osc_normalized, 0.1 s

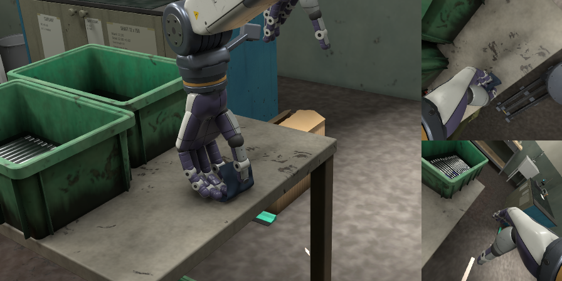R 623 49 913, 0 0 -100, 100 0 0, 96, tips 15 -12 123, 21 106 124, 4 106 125, -13 107 122, -28 104 102. L 516 375 813, -66 7 -75, -74 6 67, 9, tips 20 -52 119, 21 -77 125, 4 -76 125, -13 -81 121, -28 -83 109. Camera 74 962 1223, 58 -69 -43, -78 -62 -7

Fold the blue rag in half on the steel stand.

[0.000, 0.000, 0.000, 0.000, 0.000, 0.000, -1.00, 0.000, 0.000, 0.000, 0.000, 0.000, 0.000, 0.000, 0.000, 0.000, 0.000, 0.000, 0.000, 0.000, 0.000, 0.000, 0.000, 0.000, 0.000, 0.000, 0.000, 0.000, 1.00, 0.000, 0.000, 0.000, 0.000, 0.000, 0.000, 0.000, 0.000, 0.000, 0.000, 0.000, 0.000, 0.000, 0.000, 0.000]
